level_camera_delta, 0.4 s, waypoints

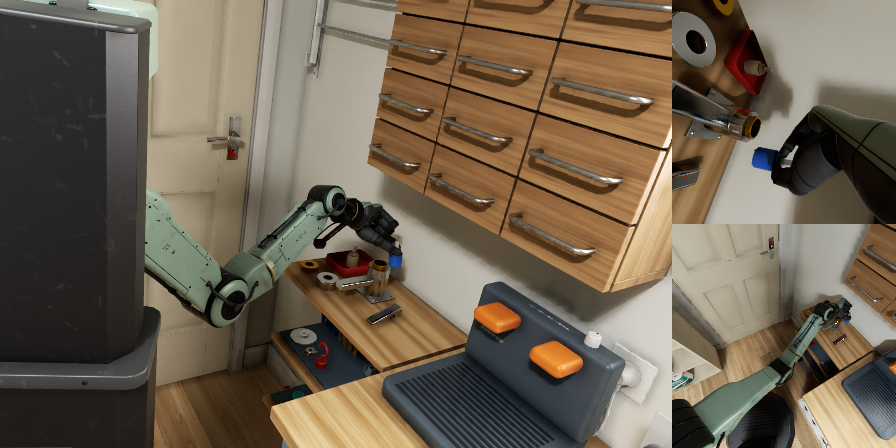R 240 542 1213, 86 51 -7, 8 1 100, 8, tips 19 37 148, 21 74 150, 9 54 76, -13 50 68. Base. Camera 701, 6 38 92, 99 -16 0

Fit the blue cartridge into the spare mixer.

R466508534501517496492t501513496i502487496m500500500r500501500 B500500501
